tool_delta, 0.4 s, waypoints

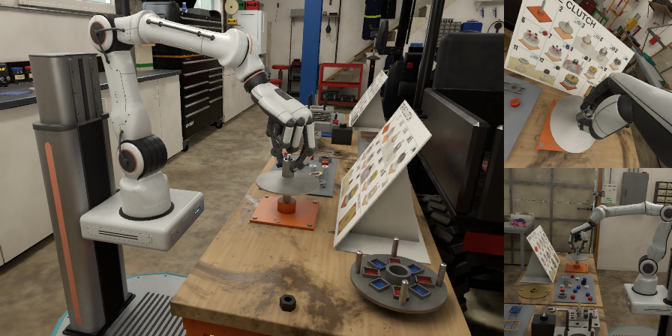R 95 285 861, 0 100 -1, 87 -1 -50, 19, tips 22 43 176, 33 84 178, 8 84 178, -14 61 80, -31 59 72. Base. Camera 419, 0 33 94, 100 -1 0

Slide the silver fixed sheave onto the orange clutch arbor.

R500500508500500500485t502532489i497484494m500483492r500500500l501500500 B500500500
